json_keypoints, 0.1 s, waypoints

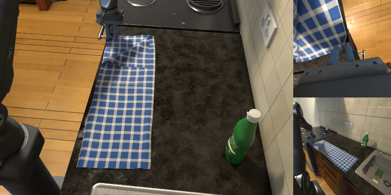R 562 -305 18, 0 0 -100, 0 100 0, 22. Camera -415 -554 790, 63 6 -77, 10 -100 1
{"arm": {"points": [562.7, -304.9, 138.0, 562.3, -325.6, 17.9, 562.3, -283.9, 18.0]}}

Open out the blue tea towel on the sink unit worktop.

{"arm": {"points": [562.6, -280.9, 139.1, 562.3, -305.5, 19.0, 562.5, -255.8, 19.1]}}
